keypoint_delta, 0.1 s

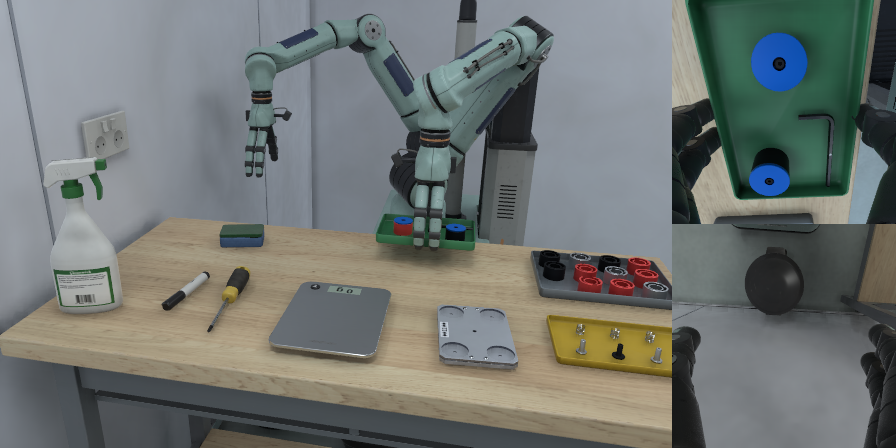R -212 426 1633, 0 100 0, -21 0 -98, 152, tips 0 -92 177, 15 90 178, -15 90 178. L 197 427 1106, 0 100 0, 21 0 98, 124, tips 0 76 176, 15 -70 178, -15 -70 178. Camera 496, 0 36 93, 100 0 0

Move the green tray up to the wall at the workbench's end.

R500500500 L495497498500500486502500516t500476502i500519501m500519501
